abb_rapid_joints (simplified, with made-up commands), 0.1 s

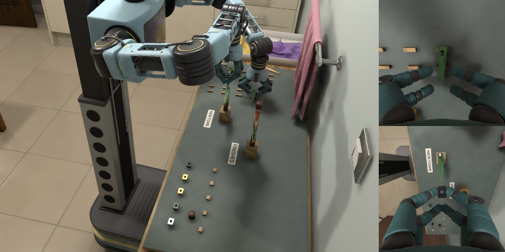R joints 106 20 -94 110 105 -87 86, 368 -4 260, 0 -1 -100, 100 4 0, 10, tips 19 -13 130, 19 13 131, -19 6 128, -19 -6 128. L joints 71 55 -95 102 -106 73 53, 449 240 39, 0 0 -100, 100 5 0, 27, tips 19 22 109, 19 -22 109, -19 -21 109, -19 22 109. Torso joints 712. Base. Camera 527 -1064 976, -20 73 -66, 96 27 2
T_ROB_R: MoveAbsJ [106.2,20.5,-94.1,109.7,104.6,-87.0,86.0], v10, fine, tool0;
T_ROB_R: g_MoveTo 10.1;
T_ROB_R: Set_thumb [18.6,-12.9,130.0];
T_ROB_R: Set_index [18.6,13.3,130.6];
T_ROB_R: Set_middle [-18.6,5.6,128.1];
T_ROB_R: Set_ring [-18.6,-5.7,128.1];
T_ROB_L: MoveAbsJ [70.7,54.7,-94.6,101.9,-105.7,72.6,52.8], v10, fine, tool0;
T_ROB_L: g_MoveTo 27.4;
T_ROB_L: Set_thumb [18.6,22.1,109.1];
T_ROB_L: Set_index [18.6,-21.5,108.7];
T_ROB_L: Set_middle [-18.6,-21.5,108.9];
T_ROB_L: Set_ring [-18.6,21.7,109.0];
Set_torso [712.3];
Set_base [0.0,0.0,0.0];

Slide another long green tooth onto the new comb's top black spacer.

T_ROB_R: MoveAbsJ [106.1,10.8,-94.0,102.7,104.7,-85.7,88.6], v400, fine, tool0;
T_ROB_R: g_MoveTo 0.0;
T_ROB_R: Set_thumb [18.6,-1.2,125.2];
T_ROB_R: Set_index [18.6,-6.5,120.7];
T_ROB_R: Set_middle [-18.6,-5.4,122.7];
T_ROB_R: Set_ring [-18.6,5.3,122.7];
T_ROB_L: MoveAbsJ [70.7,54.8,-94.5,102.1,-105.8,72.5,53.0], v10, fine, tool0;
T_ROB_L: g_MoveTo 27.2;
T_ROB_L: Set_index [18.6,-21.3,108.5];
T_ROB_L: Set_middle [-18.6,-22.1,109.0];
T_ROB_L: Set_ring [-18.6,21.9,109.1];
Set_base [-0.2,-0.1,0.0];
